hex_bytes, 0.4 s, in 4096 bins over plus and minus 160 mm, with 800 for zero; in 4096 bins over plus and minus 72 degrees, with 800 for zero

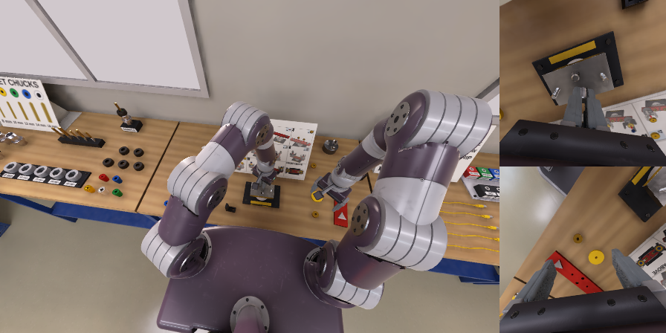R 294 672 283, 0 100 0, -67 0 75, 94. L 62 762 393, 0 100 0, -79 0 62, 10. Base. Head 8 57. Camera 853, 0 84 54, 100 0 0

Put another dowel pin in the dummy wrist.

8008008008008008000008007FB878800800800FEF800800800800800
